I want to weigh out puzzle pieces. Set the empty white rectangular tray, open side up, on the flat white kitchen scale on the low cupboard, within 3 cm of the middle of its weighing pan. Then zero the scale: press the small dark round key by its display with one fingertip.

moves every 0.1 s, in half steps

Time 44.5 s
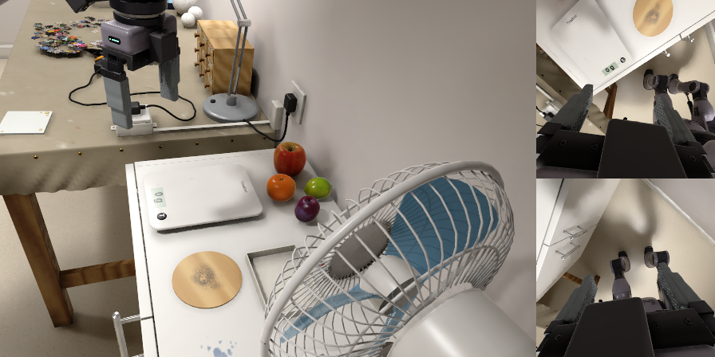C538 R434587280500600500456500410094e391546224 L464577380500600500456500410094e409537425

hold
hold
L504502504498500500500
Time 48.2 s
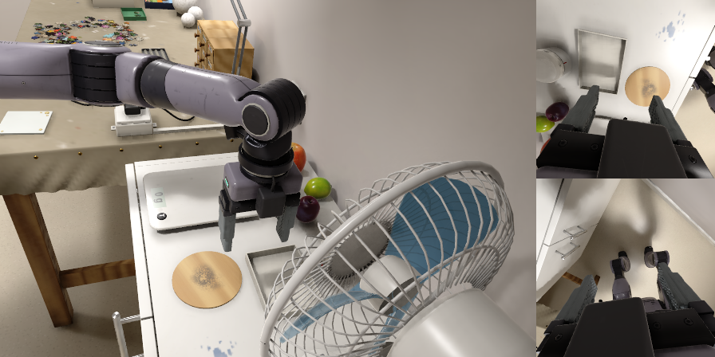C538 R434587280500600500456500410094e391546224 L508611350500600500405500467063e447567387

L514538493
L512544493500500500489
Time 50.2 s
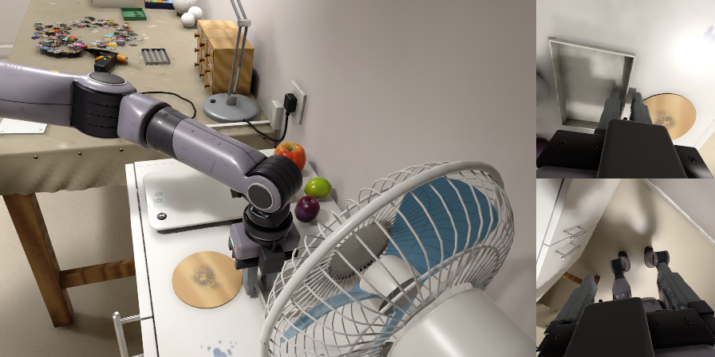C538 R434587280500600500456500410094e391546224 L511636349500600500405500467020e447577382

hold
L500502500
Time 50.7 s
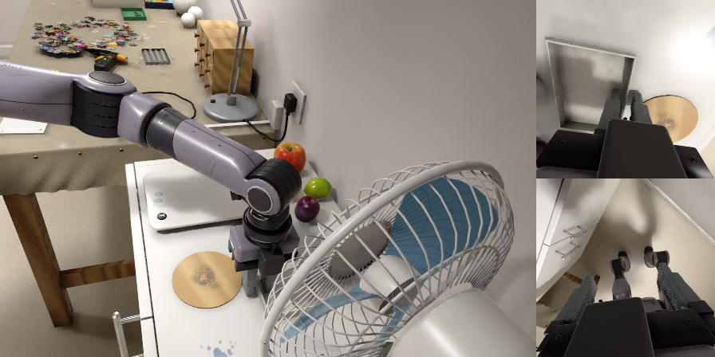C538 R434587280500600500456500410094e391546224 L511637349500600500405500467020e447577382

hold
hold
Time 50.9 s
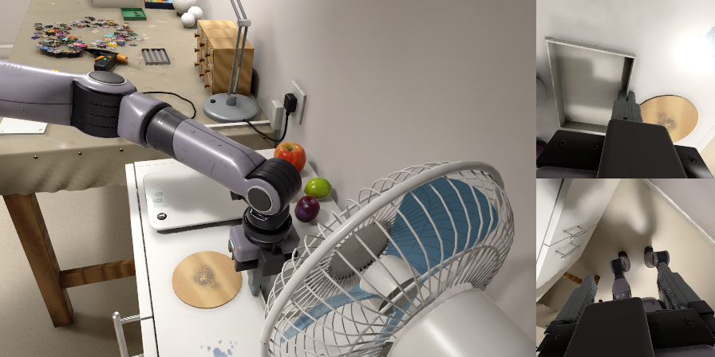C538 R434587280500600500456500410094e391546224 L511637349500600500405500467001e447577382

hold
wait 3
L500496500
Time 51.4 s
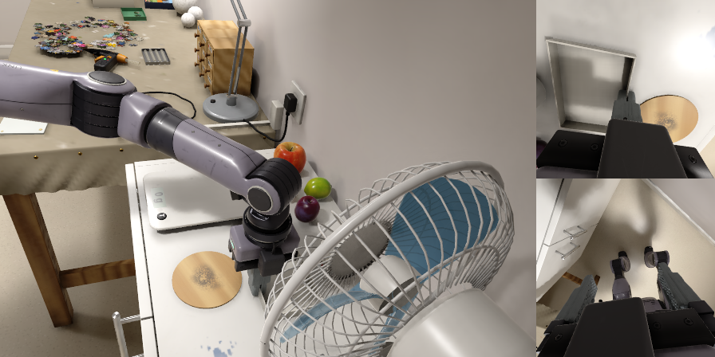C538 R434587280500600500456500410094e391546224 L511637349500600500405500467001e447577382

L500490500
L498482502
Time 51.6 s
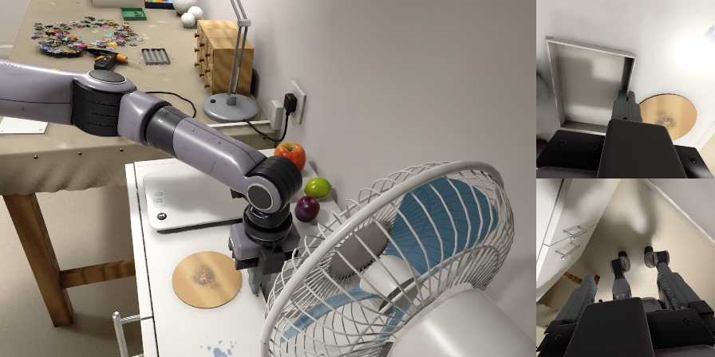C538 R434587280500600500456500410094e391546224 L511636349500600500405500467001e447576382

L496476504
L493472508
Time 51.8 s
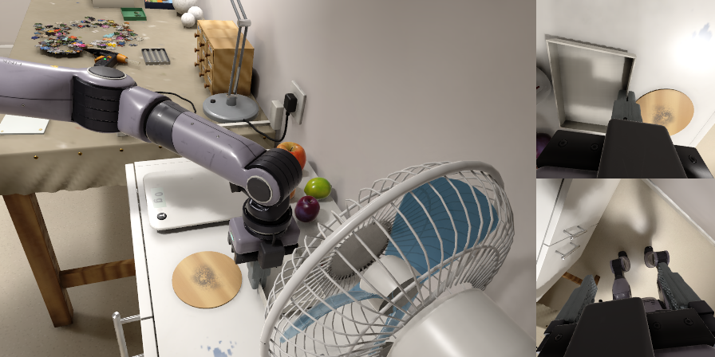C538 R434587280500600500456500410094e391546224 L511633350500600500405500467001e447575383

L489468515
L482468525
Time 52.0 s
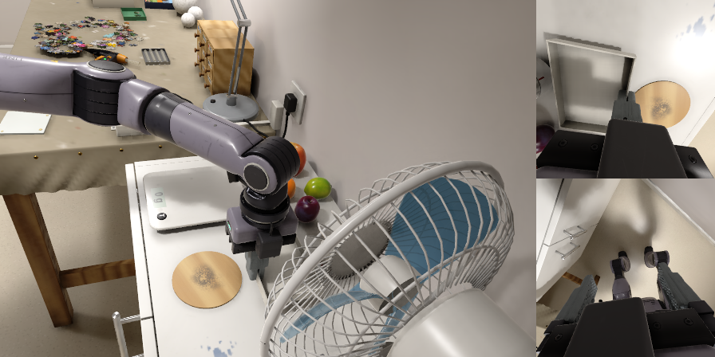C538 R434587280500600500456500410094e391546224 L509629352500600500405500467001e446574386

L476470532
L468472540
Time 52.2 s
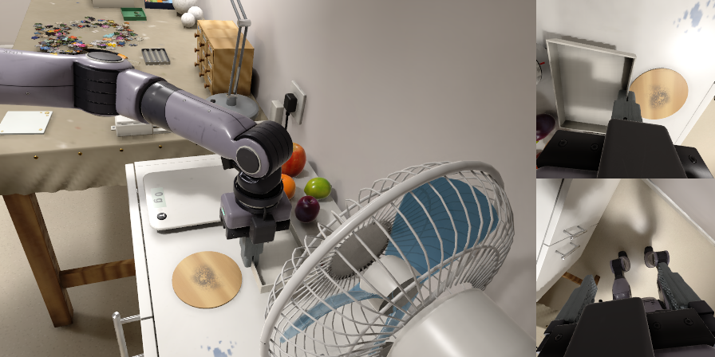C538 R434587280500600500456500410094e391546224 L506626356500600500405500467001e445573391

L461472549
L454474559
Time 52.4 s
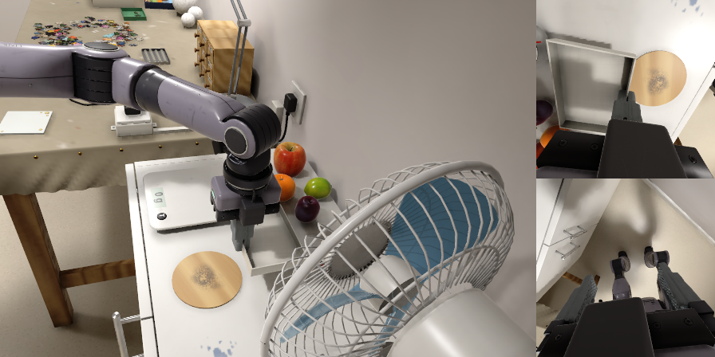C538 R434587280500600500456500410094e391546224 L502623362500600500405500467001e441572398

L448480565
L444486570
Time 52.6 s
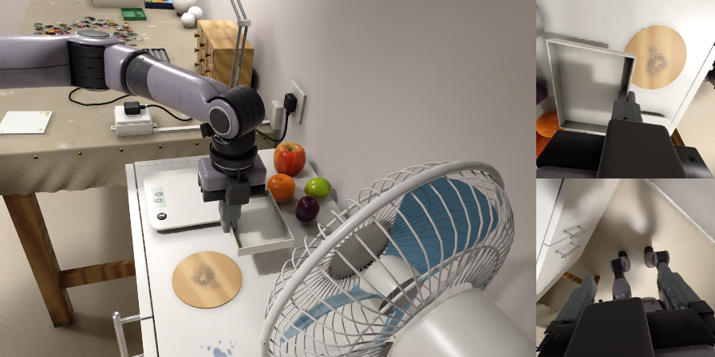C538 R434587280500600500456500410094e391546224 L497621368500600500405500467001e436571406

L442492572
L444498572
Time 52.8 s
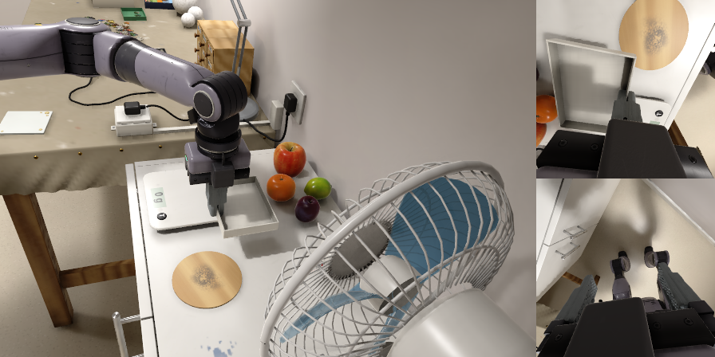C538 R434587280500600500456500410094e391546224 L489620378500600500405500467001e430569414

L448504569
L452510565
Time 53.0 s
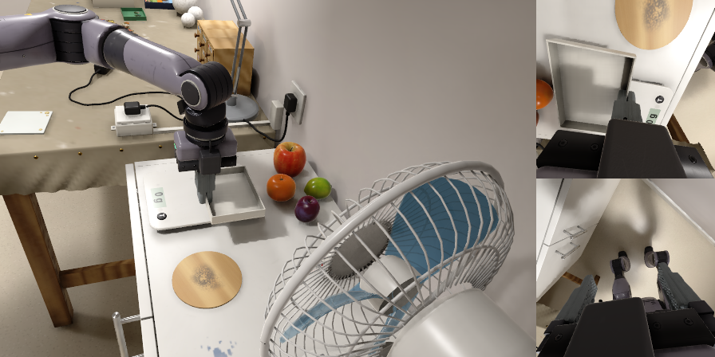C538 R434587280500600500456500410094e391546224 L484621385500600500405500467001e423566421

L456512559
L461514549
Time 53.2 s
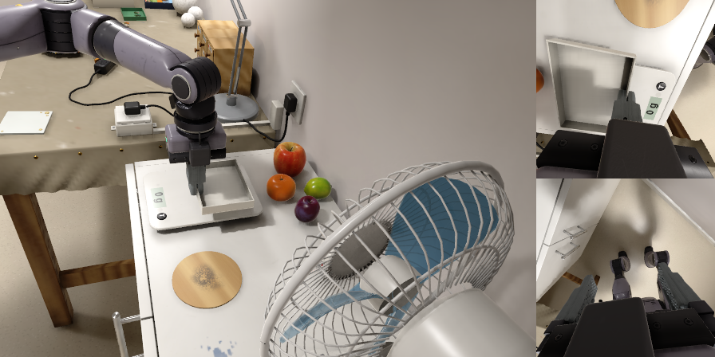C538 R434587280500600500456500410094e391546224 L479622391500600500405500467001e417563425

L468516540
L476518532
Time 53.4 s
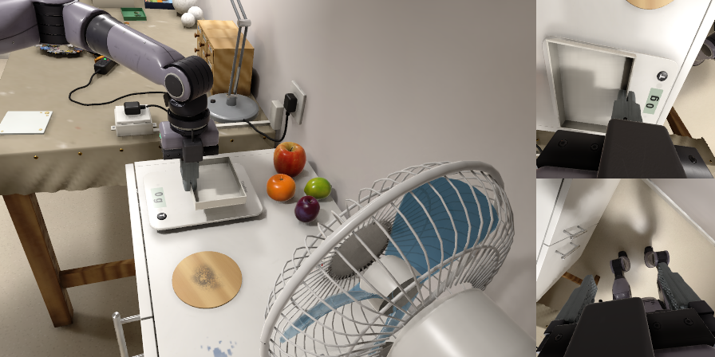C538 R434587280500600500456500410094e391546224 L476624396500600500405500467001e413561428

L481516523
L487512515
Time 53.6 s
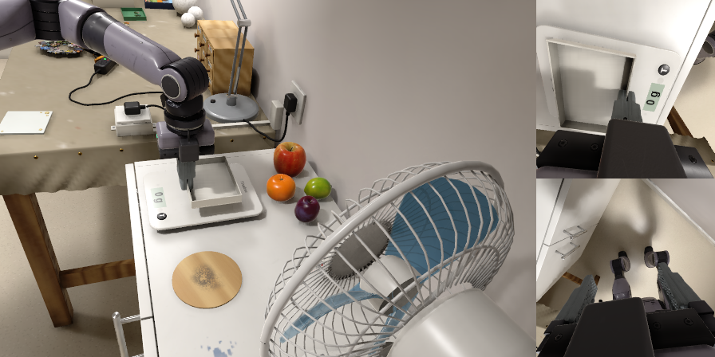C538 R434587280500600500456500410094e391546224 L474626398500600500405500467001e410560429

L491510511
L494508506
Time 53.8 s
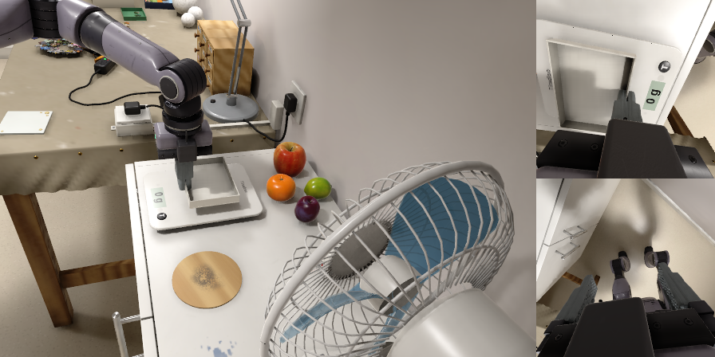C538 R434587280500600500456500410094e391546224 L473627399500600500405500467001e409559429

L498504502
L500502500
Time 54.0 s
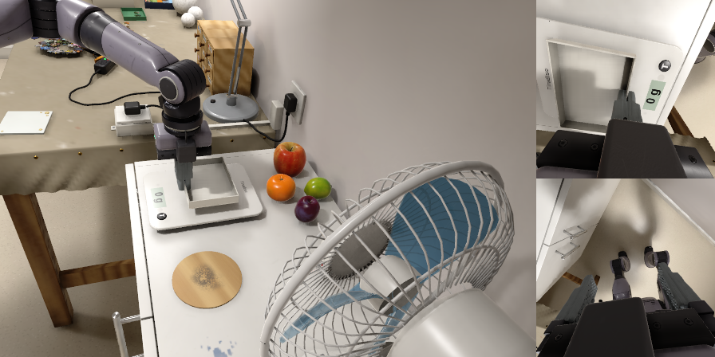C538 R434587280500600500456500410094e391546224 L473627399500600500405500467001e409559429

hold
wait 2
L500502500
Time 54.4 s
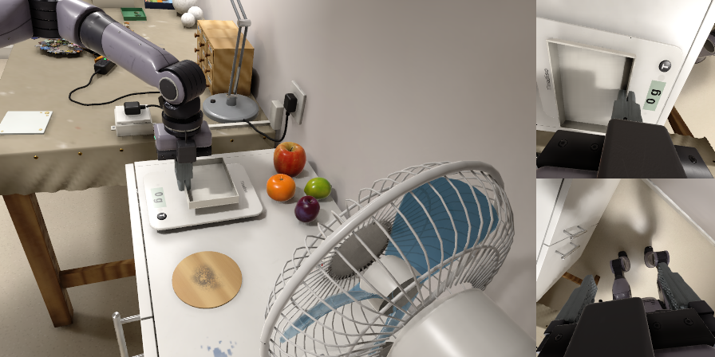C538 R434587280500600500456500410094e391546224 L473628399500600500405500467001e409559429

L498506500
L498512500
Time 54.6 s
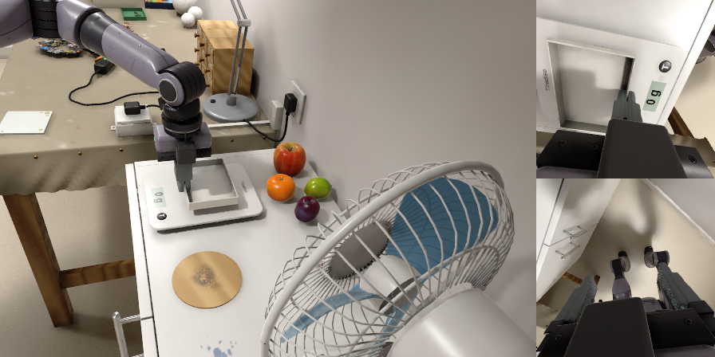C538 R434587280500600500456500410094e391546224 L473629399500600500405500467001e409559429

L498514500
L500516500
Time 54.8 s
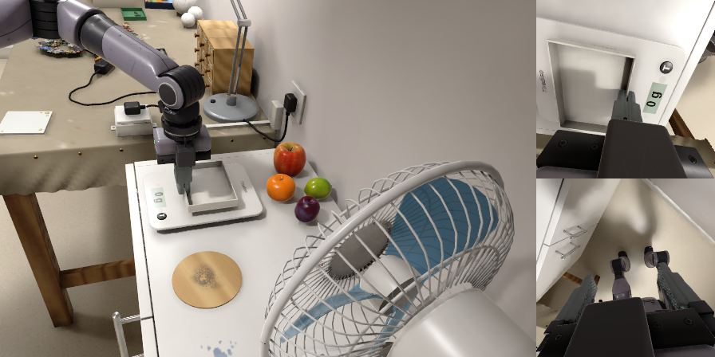C538 R434587280500600500456500410094e391546224 L473630399500600500405500467001e409559429

L500516500
L500512500
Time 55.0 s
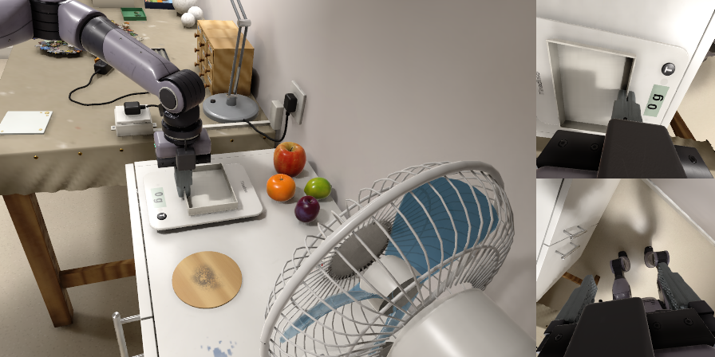C538 R434587280500600500456500410094e391546224 L473632399500600500405500467001e410559429

L500508500
hold
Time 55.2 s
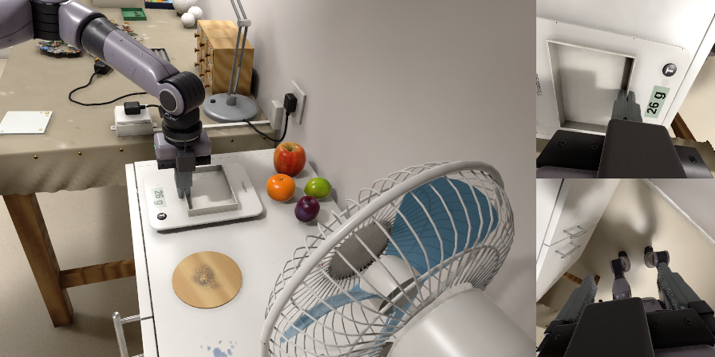C538 R434587280500600500456500410094e391546224 L473633399500600500405500467001e410560429

hold
L500500500500500500521
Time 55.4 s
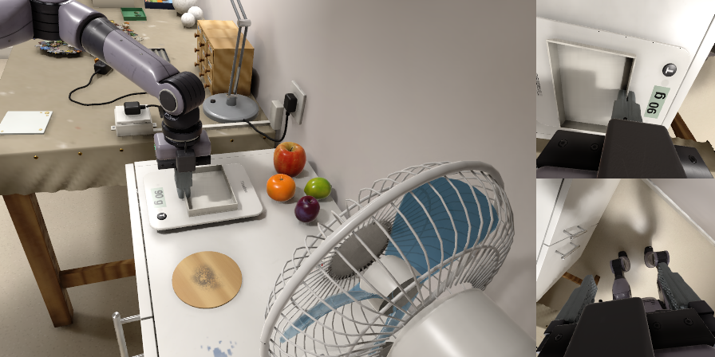C538 R434587280500600500456500410094e391546224 L473633399500600500405500467001e410560429

hold
hold
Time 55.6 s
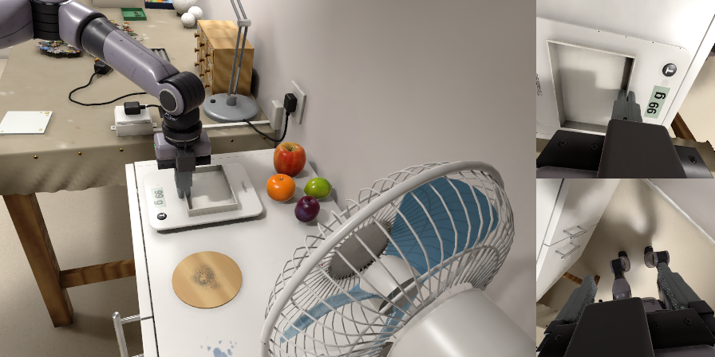C538 R434587280500600500456500410094e391546224 L473633399500600500405500467001e410560429

hold
hold
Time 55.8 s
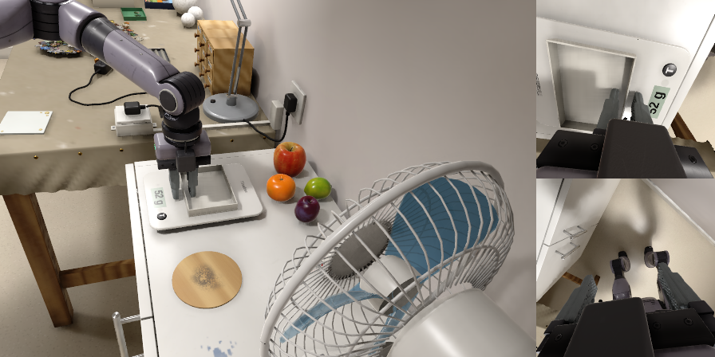C538 R434587280500600500456500410094e391546224 L473633399500600500405500467022e410560429

hold
hold
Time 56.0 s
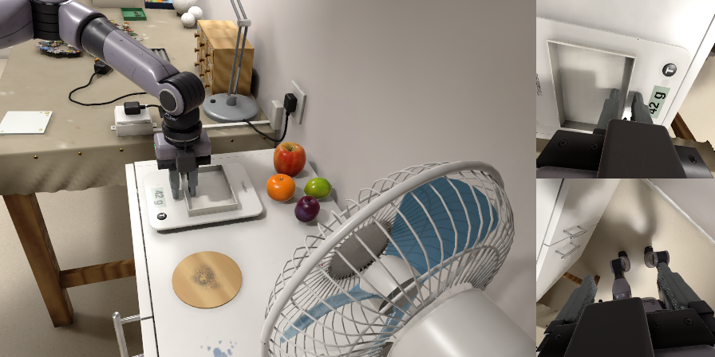C538 R434587280500600500456500410094e391546224 L473633399500600500405500467022e410560429

L500492498
L498482498500500500506
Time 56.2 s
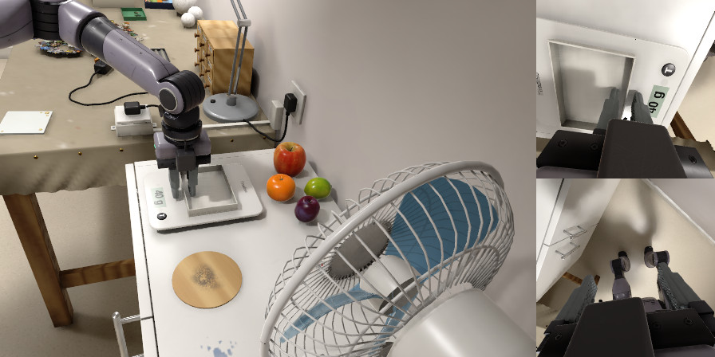C538 R434587280500600500456500410094e391546224 L473631399500600500405500467022e410560429

L498470500
L500466500
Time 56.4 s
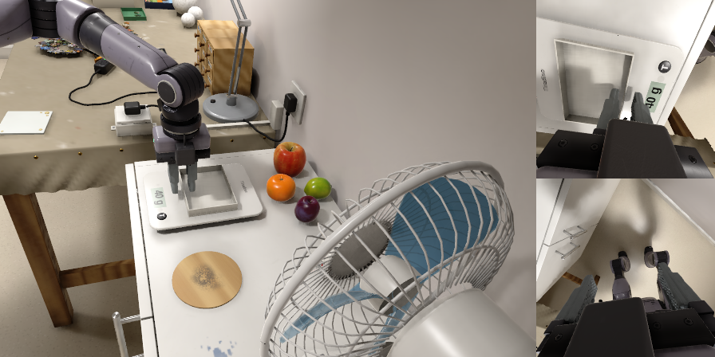C538 R434587280500600500456500410094e391546224 L472629399500600500405500467022e409559429

L500478500
hold
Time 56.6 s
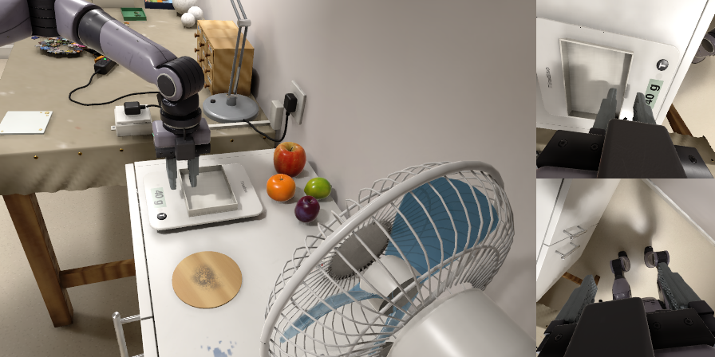C538 R434587280500600500456500410094e391546224 L472626399500600500405500467028e409559430

hold
hold
L500500500
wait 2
L500498500500500500503
L500496498500500500506
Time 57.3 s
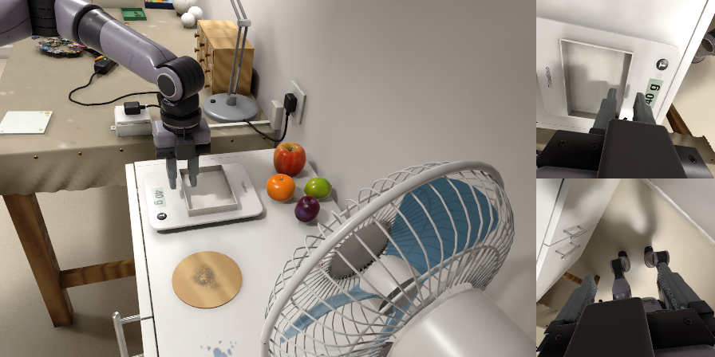C538 R434587280500600500456500410094e391546224 L472626399500600500405500467028e409559430

L496494492
L489492485500500500510
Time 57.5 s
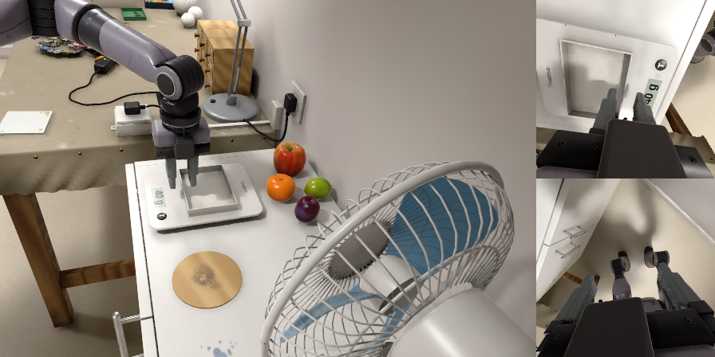C538 R434587280500600500456500410094e391546224 L472625398500600500405500467028e408558430

L480492473
L474494464500500500503
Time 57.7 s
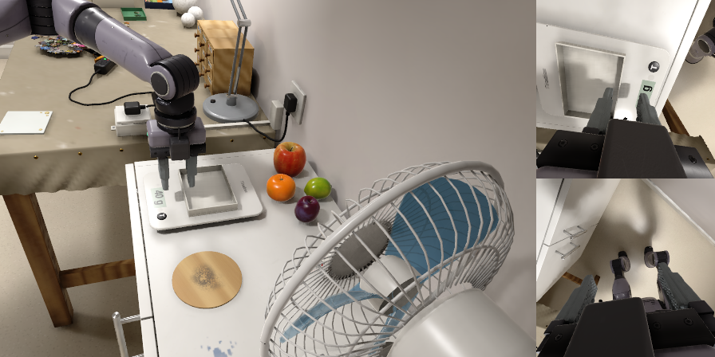C538 R434587280500600500456500410094e391546224 L470624395500600500405500467038e408558430

L469500454
L465506448500500500503
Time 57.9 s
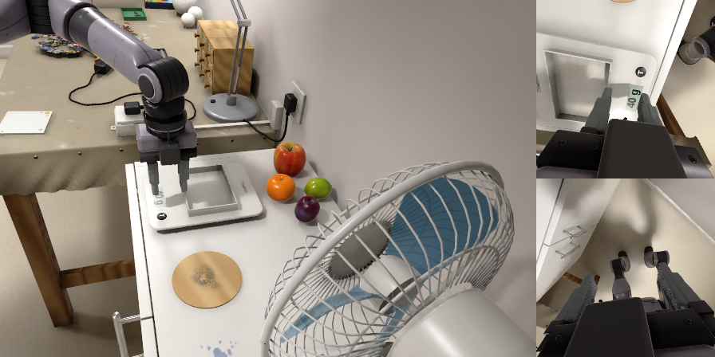C538 R434587280500600500456500410094e391546224 L467624390500600501405500467041e408558430

L465510450
L469512458498500500503
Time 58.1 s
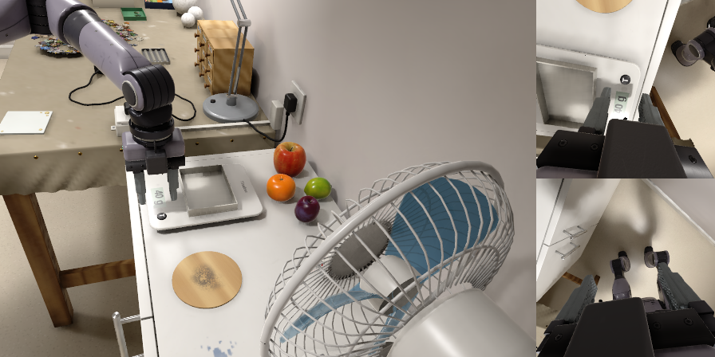C538 R434587280500600500456500410094e391546224 L463625385500600501405500467044e408558430

L476516469
L485518481500500500503
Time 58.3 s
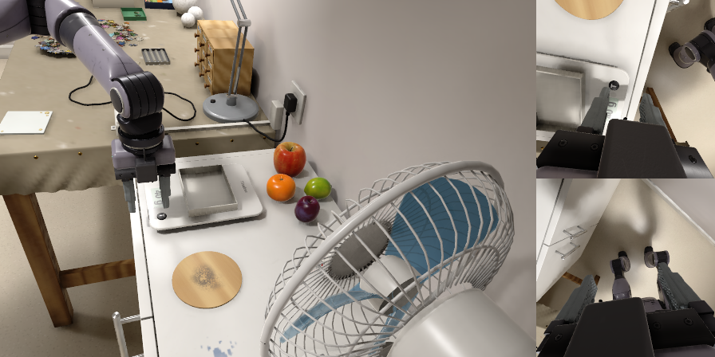C538 R434587280500600500456500410094e391546224 L460626382500600500405500467047e408558430

L493516488
L500512494
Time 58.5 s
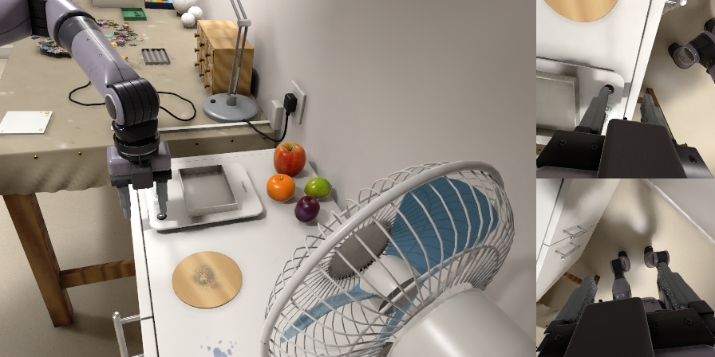C538 R434587280500600500456500410094e391546224 L459629380501600500405501467050e409559430

hold
hold
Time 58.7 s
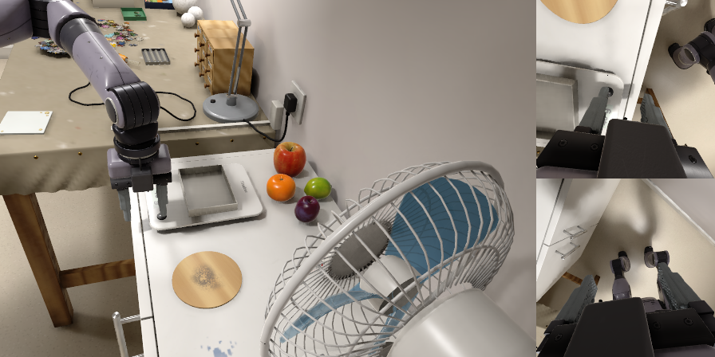C538 R434587280500600500456500410094e391546224 L459629379500600500405501467050e409559429

hold
L498504502
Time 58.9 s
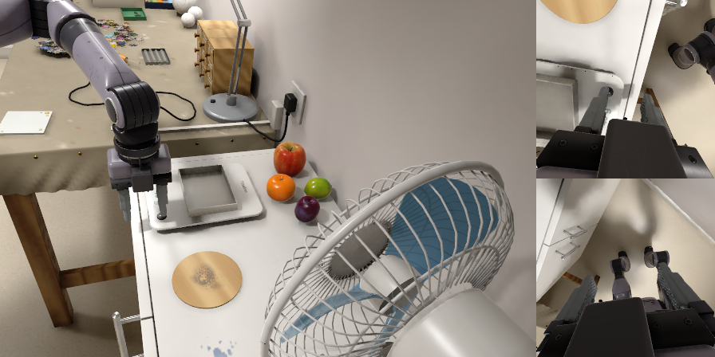C538 R434587280500600500456500410094e391546224 L459629379500600500405500467050e409559429

L498508502
L500512502
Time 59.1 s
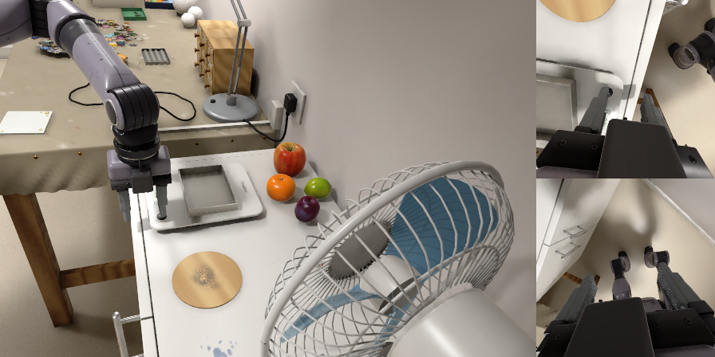C538 R434587280500600500456500410094e391546224 L459631380500600500405500467050e409559429

L500514502
L500514502
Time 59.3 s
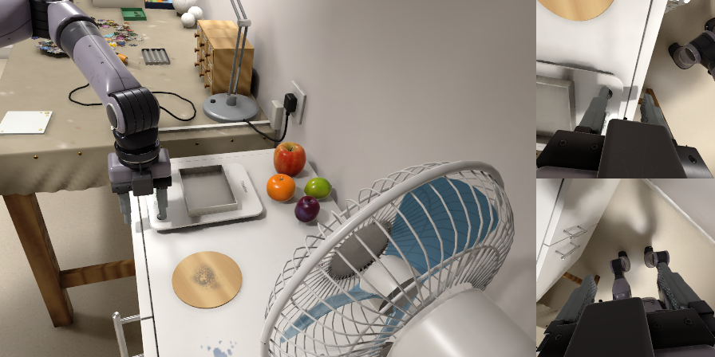C538 R434587280500600500456500410094e391546224 L459632380500600500405500467050e409559429

L500510502
L500508500
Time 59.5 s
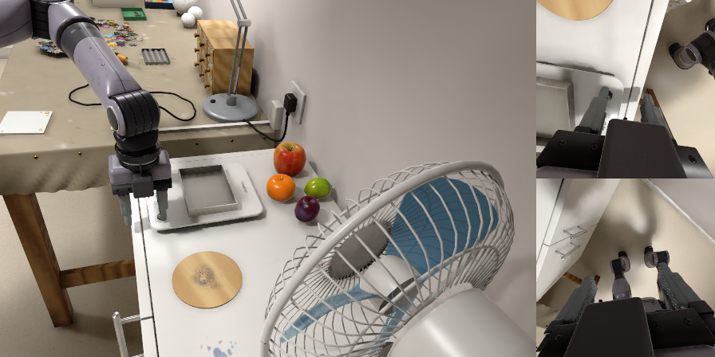C538 R434587280500600500456500410094e391546224 L459633380500600500405500467050e409559429

hold
L500504500
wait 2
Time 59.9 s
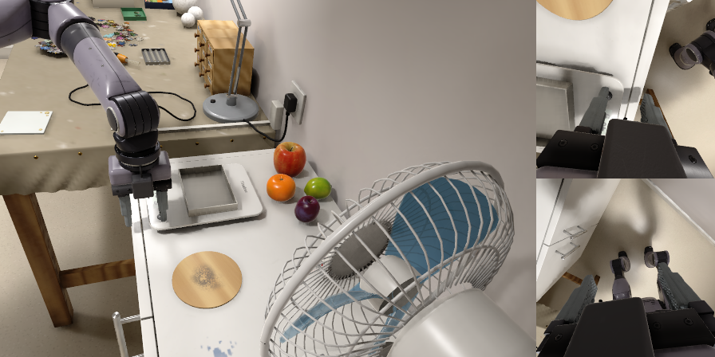C538 R434587280500600500456500410094e391546224 L459633380501600500405501467050e409559429

L500498498
L498490498
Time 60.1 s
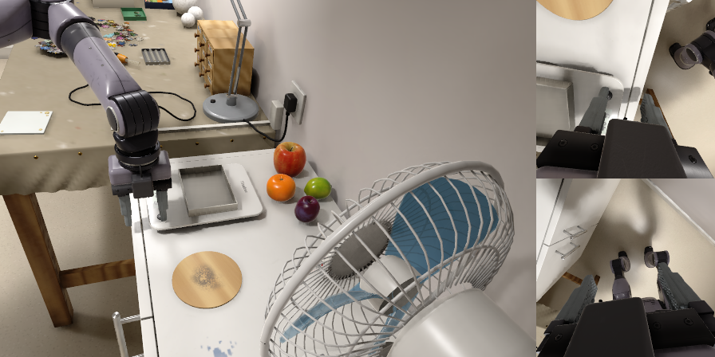C538 R434587280500600500456500410094e391546224 L459633380501600500406501467050e409559429

L500482500
L500474500
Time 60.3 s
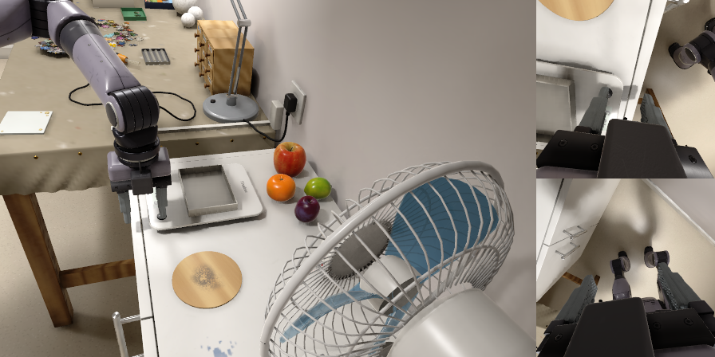C538 R434587280500600500456500410094e391546224 L459631380500600500405500467050e409559429

L500472500
L500474500
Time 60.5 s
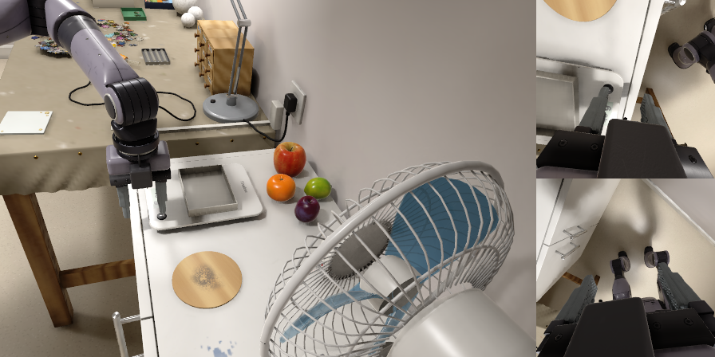C538 R434587280500600500456500410094e391546224 L459627380500600500405501467050e408558430

L502480500
L502486500
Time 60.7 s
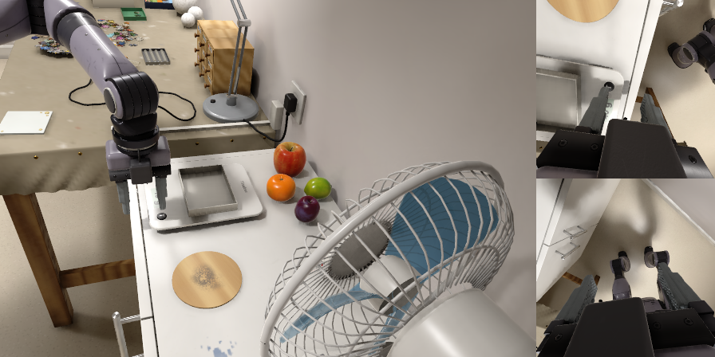C538 R434587280500600500456500410094e391546224 L459625380501600500405501467050e408558430

hold
hold
hold
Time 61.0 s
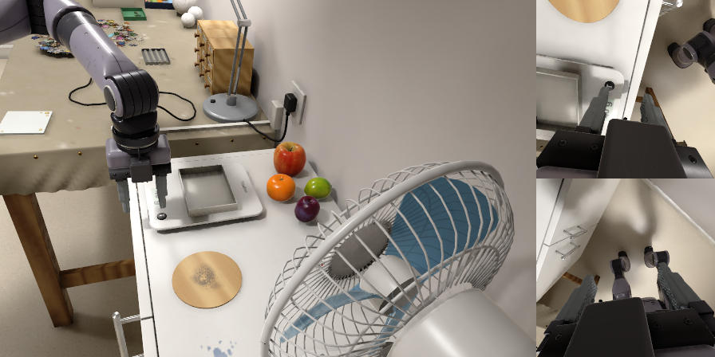C538 R434587280500600500456500410094e391546224 L459625380500600500405500467050e408558430

hold
hold
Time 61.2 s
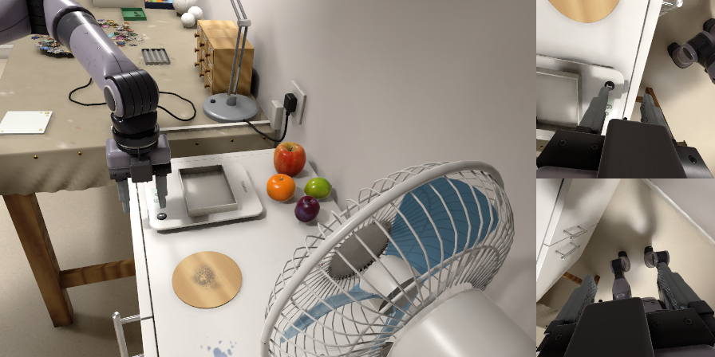C538 R434587280500600500456500410094e391546224 L459625380500600500405500467050e408558430

hold
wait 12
L500490500500500500508
